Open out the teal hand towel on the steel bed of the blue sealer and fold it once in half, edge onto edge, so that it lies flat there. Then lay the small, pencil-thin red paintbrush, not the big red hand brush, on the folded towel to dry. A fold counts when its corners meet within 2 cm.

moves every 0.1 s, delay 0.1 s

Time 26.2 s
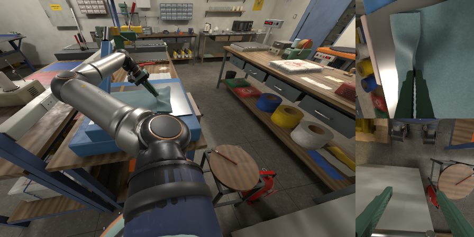C542 R576546247500600500484500599080e568499177 L472586395553585502416553490003e431536323

L474500497498500518500
L473499497498500518500
L473499497498500517500
L473499497498500517500
L472498497498500518500
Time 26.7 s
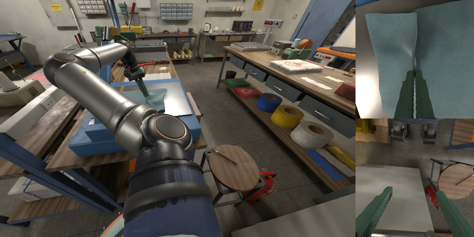C542 R576546247500600500484500599080e568499177 L457585393523597499403523489003e434526323

L472498497498500518500
L473499497498500518500
L474501497498501516500
L474503497498501515500
L474509497499500511500
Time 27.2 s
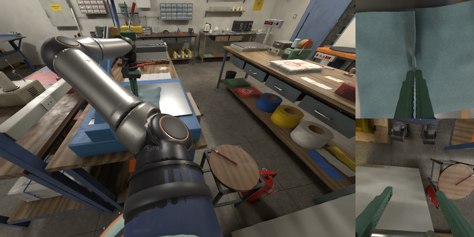C542 R576546247500600500484500599080e568499177 L442585391492600495401492489003e438518324

L476515498500500507500
L483516499500500503500
L493513499
L498507500500500501500
hold
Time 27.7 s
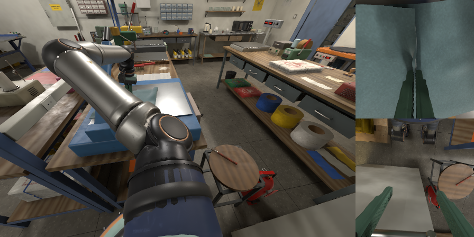C542 R576546247500600500484500599080e568499177 L434591391483598495402483489003e438519324

L500504500
hold
L502503500
L511503501
L521503502
L531503503
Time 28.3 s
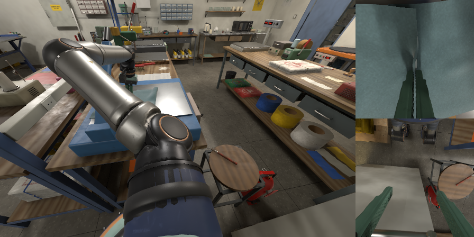C542 R576546247500600500484500599080e568499177 L435591391482598495402482489003e438518325

L536503504
L537503504
L538503504
L538503504
L537503504
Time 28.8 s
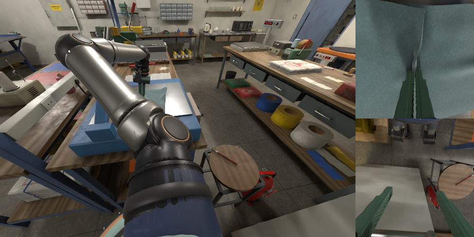C542 R576546247501600500484500599080e568499177 L452591393482598494402481489003e443517330

L537503504
L537504504
L531503503
L524503502
L514503501
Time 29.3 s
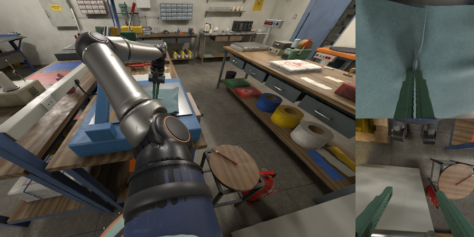C542 R576546247500600500484500599080e568499177 L470591395481598494402481489003e449517336

hold
hold
hold
L498493499499502502500
L492483498498504506500
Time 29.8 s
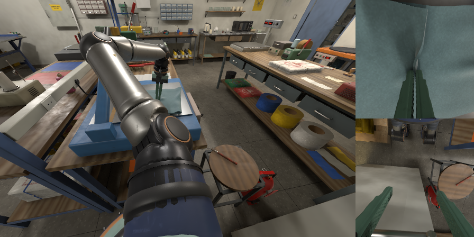C542 R576546247500600500484500599080e568499177 L473591395481598494402481490003e451517338

L478474496498504510500
L464471493498503512500
L454478491499501510500
L449487490499500508500
L450494490499500506500
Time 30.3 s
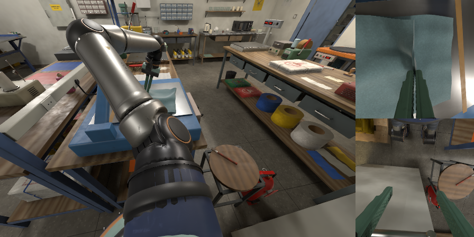C542 R576546247500600500485500599080e568499177 L456579392465593493407465495003e450511332

L455498491500500505500
L466500493
L477500495500501502500
L488500498
hold
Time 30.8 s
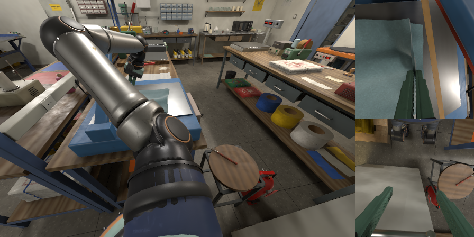C542 R576546247500600500484500599080e568499177 L437578387459591493409459496003e443509325

hold
hold
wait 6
L492498500500502500500
L484498500500503500500
L483507501500503500500
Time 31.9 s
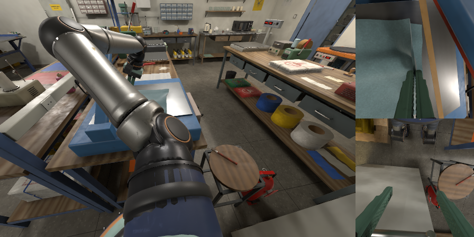C542 R576546247500600500484500599080e568499177 L435578388459591493409459497003e443510324

L487518502
L489522503
L489521504
L490517503
L492512502
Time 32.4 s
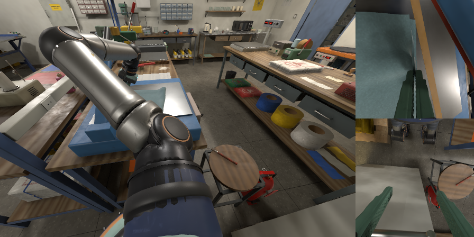C542 R576546247500600500484500599080e568499177 L428586389459591494409459499003e440514324

L496506501
hold
L500500500
hold
L500498500
L504490501500501501500
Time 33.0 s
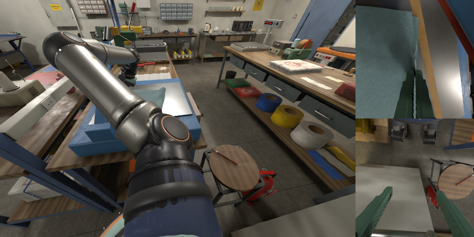C542 R576546247500600500485500599080e568499177 L425589389459591494409459499003e440516325

L507481502500503502500
L507477503500504501500
L506477504500504500500
L503483503500503500500
L501491502
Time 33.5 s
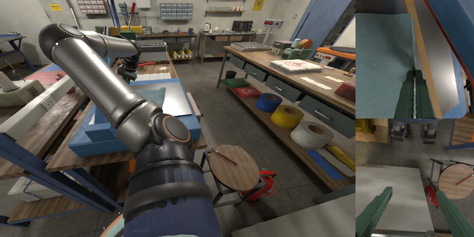C542 R576546247500600500484500599080e568499177 L428580391458591497409458504003e441512324

L498504501500501500500
L496515501
L494521500
L494522500
L494519500
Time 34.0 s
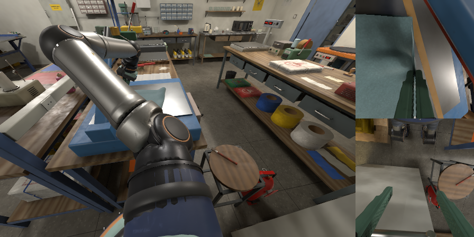C542 R576546247500600500484500599080e568499177 L427583391458591497409458505003e441513324

L494516501
L495509501
L498503500
hold
hold
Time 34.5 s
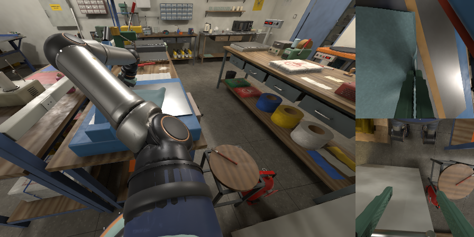C542 R576546247500600500484500599080e568499177 L425590391458591497409458505003e440516325

hold
L499500500500500500519
L499499500
L498499500
L498499500
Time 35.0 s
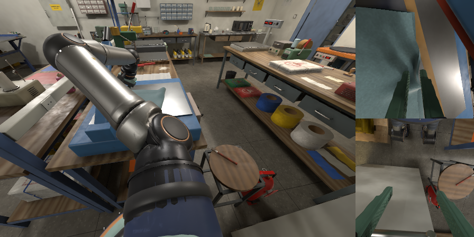C542 R576546247500600500484500599080e568499177 L424590391458591498409458505022e439516325

hold
hold
hold
L506490500500500500512
L512481500500499500500
L514479500502496500500
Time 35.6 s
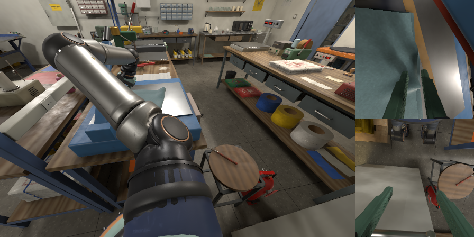C542 R576546247500600500484500599080e568499177 L425588391458591497409458505022e440515325

L513483501504491499500
L510488503505486499500
L508492505506483498500
L507494505507483498500
L506494505507483499500
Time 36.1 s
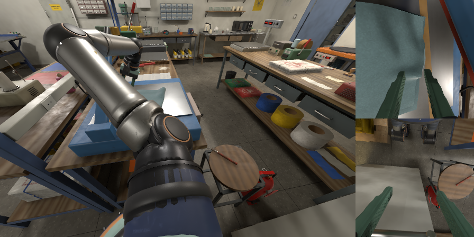C542 R576546247500600500484500599080e568499177 L431580392460592496410460485034e443512326

L506494505507482499500
L506495505507482498500
L506495505508482498500
L506494504508483499500
L506494504507483499500
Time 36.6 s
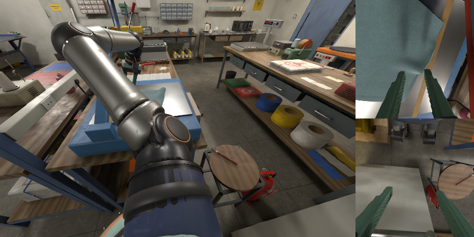C542 R576546247500600500484500599080e568499177 L434577395464593496420467450034e445512328

L506494505507482498500
L506494506507482498500
L506494505507483499500
L507495505507483499500
L506494505507482498500
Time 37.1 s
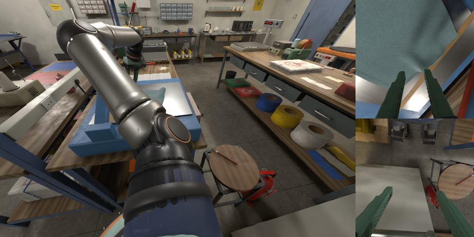C542 R576546247500600500484500599080e568499177 L438573398467594497441477423034e447511330

L506494505508482498500
L506494505508482499500
L506494505507483499500
L506494505507483498500
L506495505507484498500
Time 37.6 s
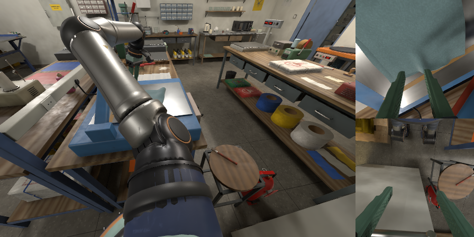C542 R576546247500600500484500599080e568499177 L441570401470596499469490405034e449509331

L505495504506485499500
L504496504504489499500
L503498503503493499500
L501499501
L500499500501499500500
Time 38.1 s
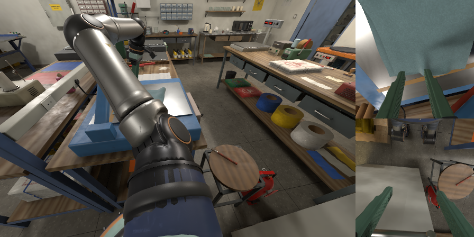C542 R576546247500600500484500599080e568499177 L444567403473596501493499400034e450509331

hold
hold
L495507506
L490515512499501501500
L486524519498501501500
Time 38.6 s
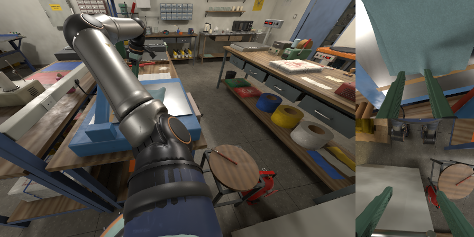C542 R576546247500600500484500599080e568499177 L443568404473596502494500400034e450509332

L481530523498501501500
L479533526498501501500
L479533525
L484531520
L490525513500500501500
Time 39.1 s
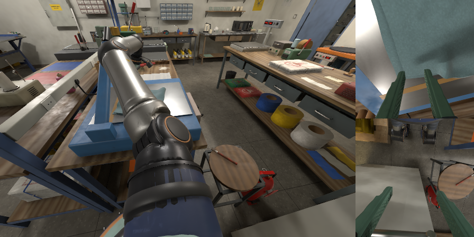C542 R576546247500600500484500599080e568499177 L433584416472596499492497400034e457525345

L495518506
L498511502
L499505501
hold
hold
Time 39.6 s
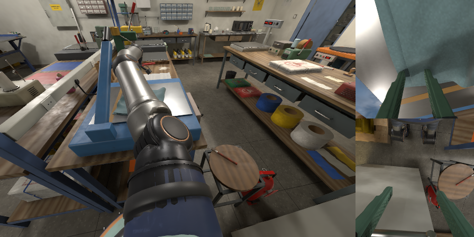C542 R576546247500600500484500599080e568499177 L431593419471596499493497400034e460533350

L500502500
hold
L500502500
hold
hold
L500502497500500500490
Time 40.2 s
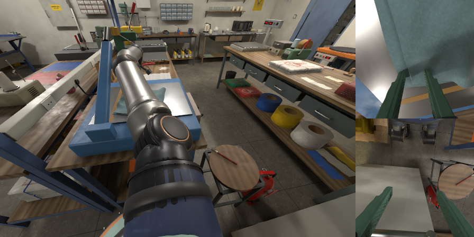C542 R576546247500600500484500599080e568499177 L430593419471596499493497400034e460532350

L500502494500500500490
L499501492500500500490
L499502492500500500490
L500502494500500500491
L500502497500500499493
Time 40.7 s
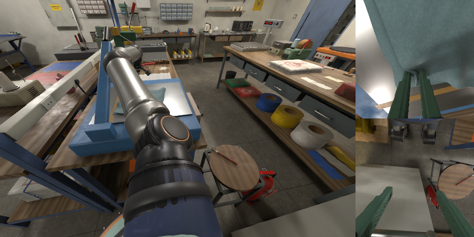C542 R576546247500600500484500599080e568499177 L430593416470595499493497400010e455529346

hold
L500502500500500500500
hold
hold
L499497501505499499500e494489492
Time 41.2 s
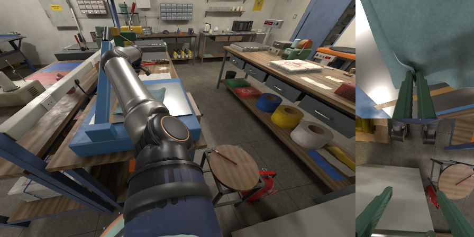C542 R576546247500600500484500599080e568499177 L430593415470596499492497400006e454528345

L498492502510499499500
L496491503512499499500
L495493506513499499495
L494497507514500499500
L494499507514500499500
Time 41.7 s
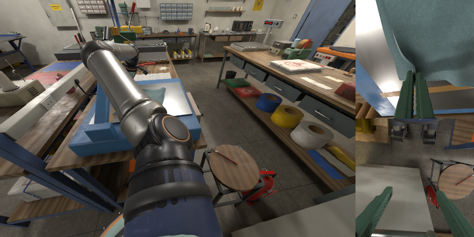C542 R576546247500600500484500599080e568499177 L428589417471594517494516401003e448521338

L495500505511500499500
L497502504508500499500
hold
L499500501502500500500
hold
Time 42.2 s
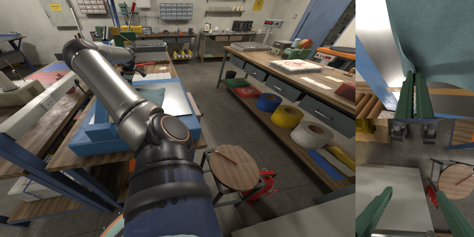C542 R576546247500600500484500599080e568499177 L427590419473591531495530405003e443520331

L500500500
hold
L500501502
L500501503
L500501503
L500501503
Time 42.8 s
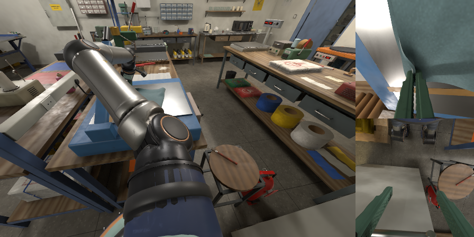C542 R576546247500600500484500599080e568499177 L426590420473591531495531405003e443520332

hold
L500500501
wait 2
L500500501500500500527
L500500502
L500499503
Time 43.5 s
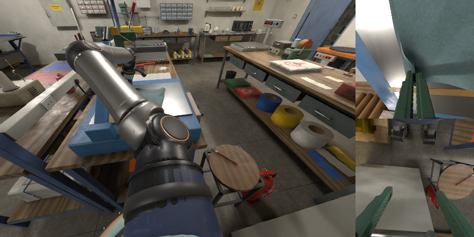C542 R576546247500600500485500599080e568499177 L426590421473591531495531405009e443521333

L500499503
L500499502
L500498502
L502491501
L505483499
